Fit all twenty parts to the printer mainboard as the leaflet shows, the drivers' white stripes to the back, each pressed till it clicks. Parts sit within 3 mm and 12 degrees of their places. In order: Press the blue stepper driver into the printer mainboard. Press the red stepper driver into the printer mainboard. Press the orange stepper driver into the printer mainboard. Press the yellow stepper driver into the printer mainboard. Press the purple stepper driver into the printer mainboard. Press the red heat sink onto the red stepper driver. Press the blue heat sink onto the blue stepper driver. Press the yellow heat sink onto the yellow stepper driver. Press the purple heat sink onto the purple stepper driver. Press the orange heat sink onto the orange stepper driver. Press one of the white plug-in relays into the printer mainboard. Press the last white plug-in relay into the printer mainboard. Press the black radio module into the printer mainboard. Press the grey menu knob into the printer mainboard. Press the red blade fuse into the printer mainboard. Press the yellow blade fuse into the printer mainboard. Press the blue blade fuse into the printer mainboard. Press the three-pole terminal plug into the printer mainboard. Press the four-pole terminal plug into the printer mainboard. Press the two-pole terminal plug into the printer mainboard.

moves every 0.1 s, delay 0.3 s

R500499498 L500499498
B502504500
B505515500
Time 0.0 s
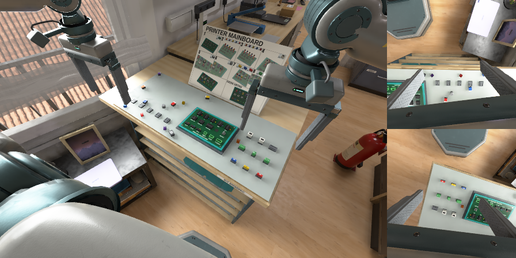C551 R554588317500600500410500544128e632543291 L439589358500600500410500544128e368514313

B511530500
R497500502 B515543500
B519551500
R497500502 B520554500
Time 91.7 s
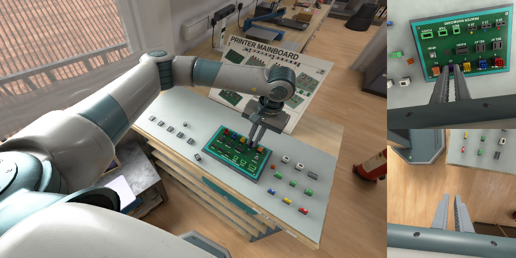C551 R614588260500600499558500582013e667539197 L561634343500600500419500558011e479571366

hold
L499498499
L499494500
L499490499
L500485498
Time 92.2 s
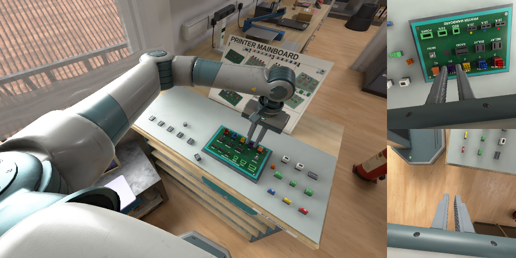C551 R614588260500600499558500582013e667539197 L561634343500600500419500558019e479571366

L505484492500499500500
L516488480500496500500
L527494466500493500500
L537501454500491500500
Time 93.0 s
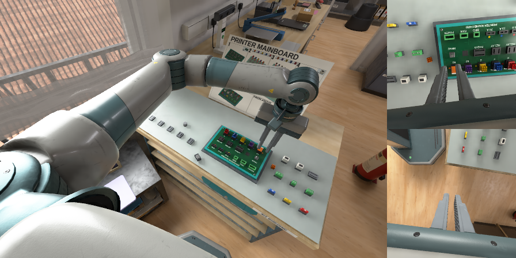C551 R614588260500600499558500582013e667539197 L570630333500600500415500552019e489569363

L504512492
hold
hold
L499500499500500500500
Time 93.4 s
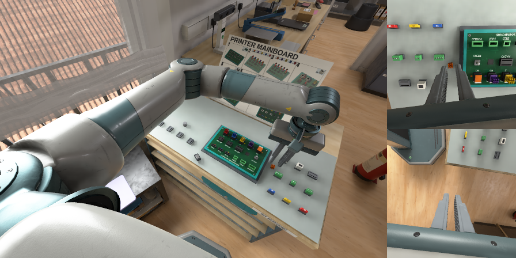C551 R613588260500600499558500582013e666539198 L577636323500600500411500546019e500573358

hold
hold
L499503500
L499507500
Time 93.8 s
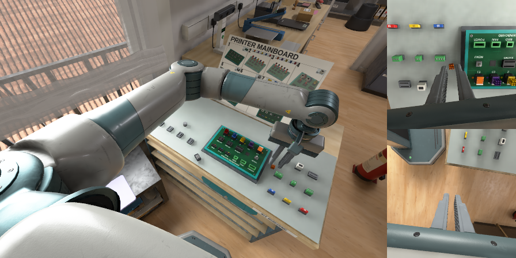C551 R614588260500600499558500582013e666539197 L578637323500600500411500546019e500574357

L499512500
L499513500
L499510500500499500500
hold
hold
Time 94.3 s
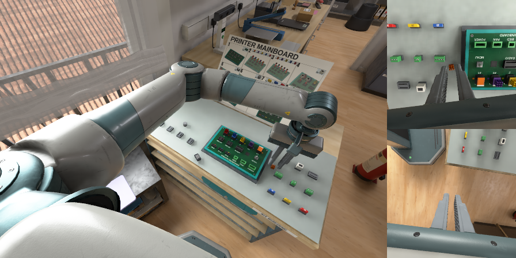C551 R614588260500600499558500582013e666539197 L578639323500600500411500546019e500575357

L499500499
L499500499500500500481
hold
hold
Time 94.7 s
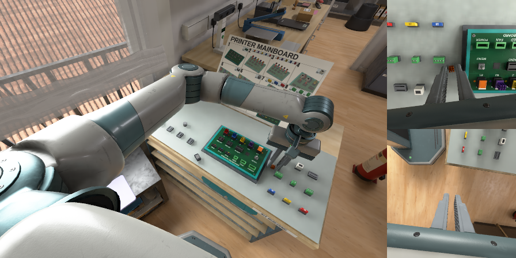C551 R614588260500600499558500582013e666539197 L578641323500600500411500546019e500576357

hold
L498498500
L498494500
L498489501
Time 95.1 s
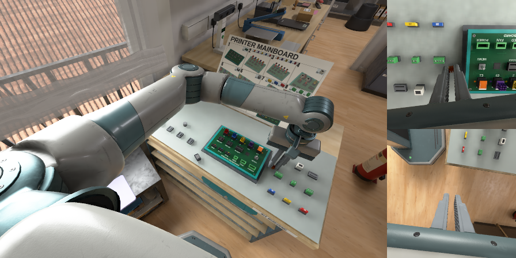C551 R614588260500600499558500582013e666539197 L578642323500600500411500546011e500577357

L495480506500502499500
L489472514500504500500
L481467527500508500500
L474469536500510500500
L475480536500511500500
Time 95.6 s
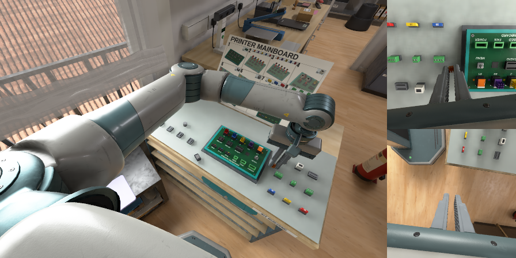C551 R613588260500600499558500582013e666539197 L578639324500600500411500546011e500575357

L479494530500509500500
L486504518
L493506509
L497505503
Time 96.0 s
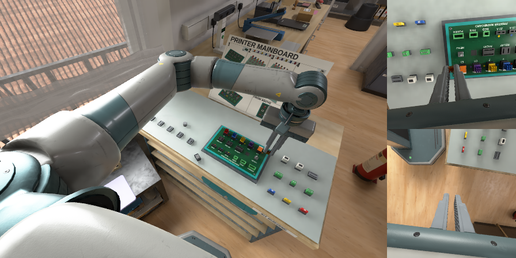C551 R613588260500600500558500582013e666539197 L571630333500600500416500554011e491569362

hold
hold
hold
hold
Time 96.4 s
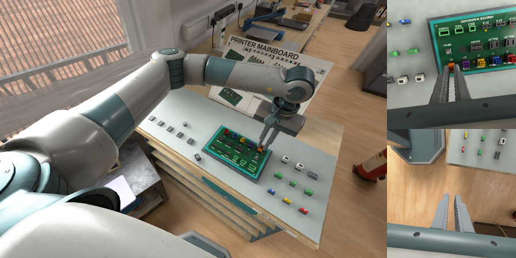C551 R614588260500600499558500582013e667539197 L568631338500600500419500558011e487569364

hold
L498501499
L498503498
L498505498
L499505499
L499506500
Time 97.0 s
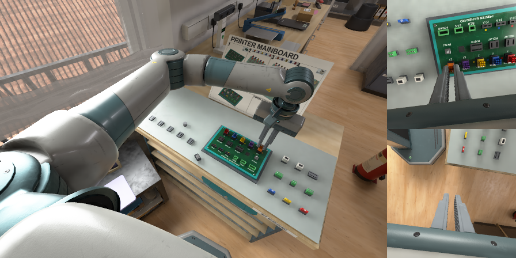C551 R614588260500600499558500582013e667539197 L568632338500600500419500558011e487569364

L499506500
L499506499
L498505499
L498502499
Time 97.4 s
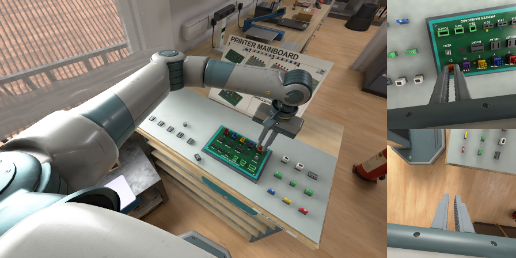C551 R614588260500600499558500582013e667539197 L568633338500600500419500558011e487570363

L498500499
hold
hold
hold
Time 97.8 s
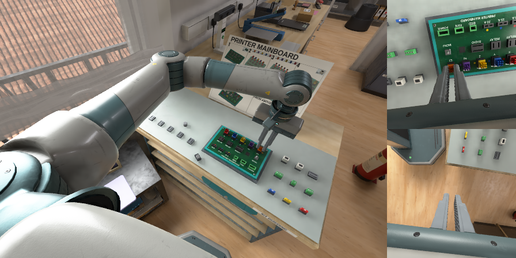C551 R614588260500600500558500582013e667539197 L568634338500600501419500558011e487570364

L498500499500500500514
L498500499500500500508
hold
hold
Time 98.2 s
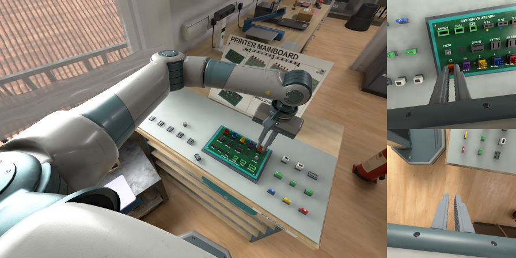C551 R614588260500600499558500582013e667539197 L568633338500600500419500558011e487570363

L499498500
L499495500
L500492499
L502488498
L506486496500500500507
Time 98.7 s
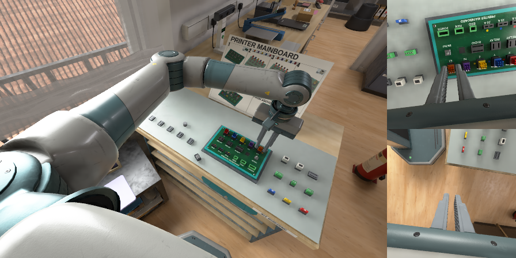C551 R614588260500600499558500582013e667539197 L568634338500600500419500558019e487570363

L519488490
L533492483
L549496475
L559499470e560502470
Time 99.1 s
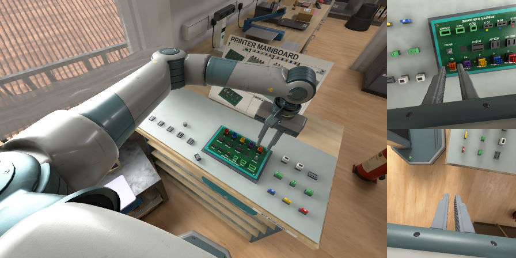C551 R614588260500600499558500582013e667539197 L569630337500600500419500558026e488569363

L562503468
L559507470
L546512476
L531516483
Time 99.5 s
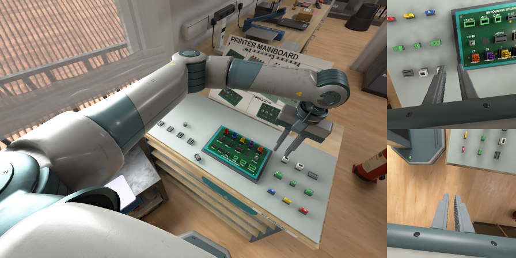C551 R614588260500600499558500582013e666539197 L585629330499600500419500558026e502567358

L516516491
L507512496
hold
hold
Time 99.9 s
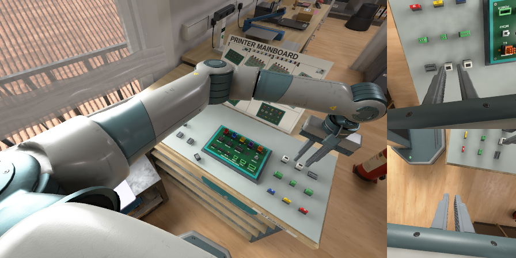C551 R613588260500600499558500582013e666538198 L599633323499600500419499558026e517568348

hold
hold
hold
L498504501
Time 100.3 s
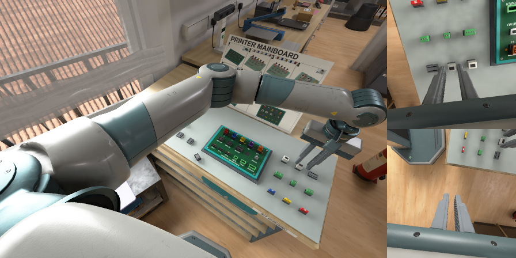C551 R613588260500600499558500582013e666538198 L601636322500600500419500558026e519570346

L498508501
L498513501
L499514500
L499510500
L499505500500501500474
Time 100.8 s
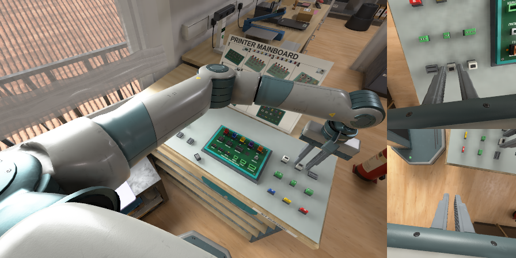C551 R613588260500600499558500582013e666538198 L601637322500600500419500558026e519571346

hold
L498500499
hold
L498499499
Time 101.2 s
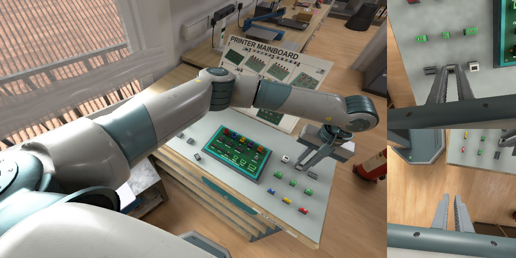C551 R613588260500600499558500582013e666538198 L601641323500600500419500558018e519573346

L498495499
L497489500
L491479503
L481470507
L463465516
L446465523
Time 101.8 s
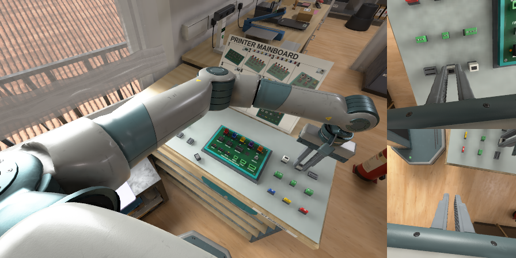C551 R613588260500600499558500582013e666538197 L601640322500600500419500559018e519572346

L433473529
L425483531e431498536
L422492532499499501500
L421496533
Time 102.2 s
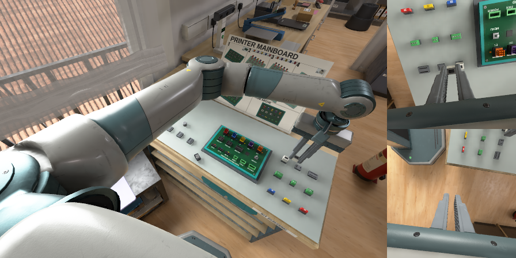C551 R613588260500600500558500582013e666538198 L591630327501600501419500559018e510567353

L421498533
L422500533
L423504532
L427509530
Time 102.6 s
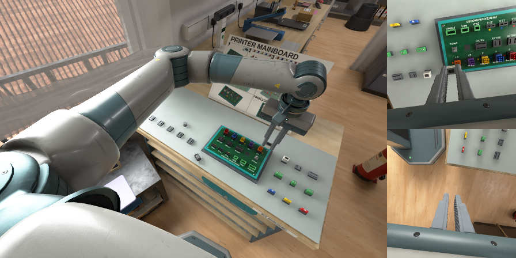C551 R613588260500600500558500582013e667539197 L571626335501600500419501558018e488567364

L440516524
L456520517
L475519509
L488514504
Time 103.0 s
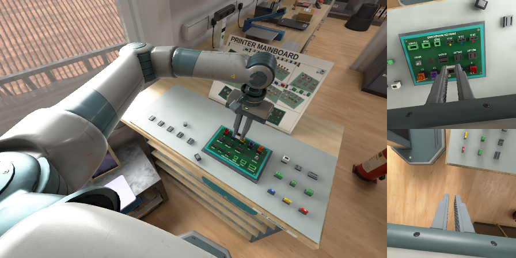C551 R614588260500600500558500582013e667539197 L544627347501600500419501558018e462567369

L495508501
L498503500
hold
hold
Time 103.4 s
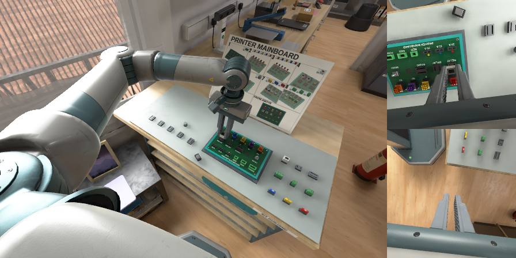C551 R614588260500600499558500582013e667539197 L534633351500600500419500558018e451570369

L499500500
L499502500
L499504500
L499505499
L499505499
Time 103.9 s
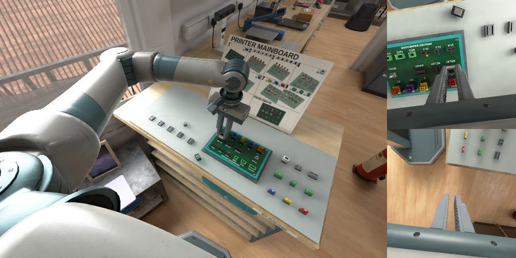C551 R614588260500600499558500582013e667539197 L533634352500600500419500558018e450571369

L499507500
L499509500
L499512500
L499511499
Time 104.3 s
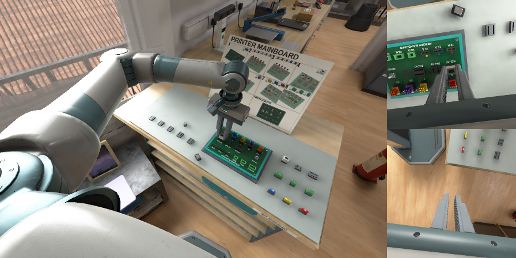C551 R614588260500600499558500582013e667539197 L533635352500600500419500558018e450572369

hold
L498504499
L498501499
L498500499
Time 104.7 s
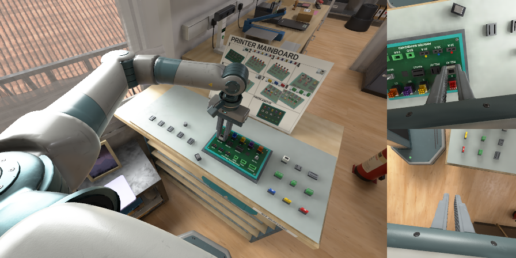C551 R614588260500600500558500582013e667539197 L534637352500600500419500558018e450573369

hold
hold
L499499499
hold
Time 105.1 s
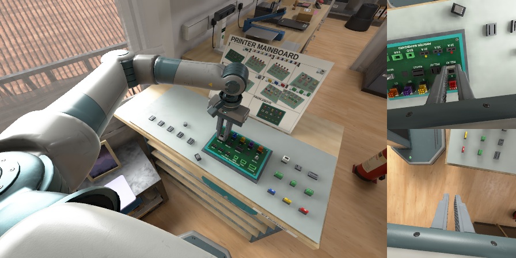C551 R614588260500600499558500582013e667539197 L533637352500600500419500558018e450572369

hold
hold
L499499499500500500515
L499499499500500500508
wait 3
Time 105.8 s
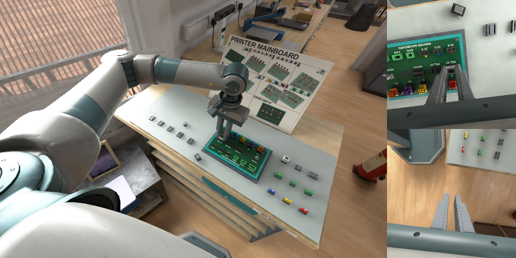C551 R614588260500600499558500582013e667539197 L533637352500600500419500558025e450572368

L498496500
L498493500
L499485499
L502478498
L513477494
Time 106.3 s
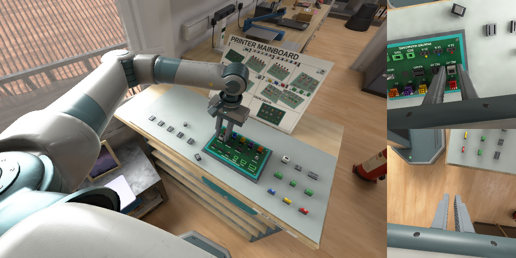C551 R614588260500600499558500582013e667539197 L533636352500600500419500558026e450572368

L527482489
L544490482
L558495477500499500500
L567498473
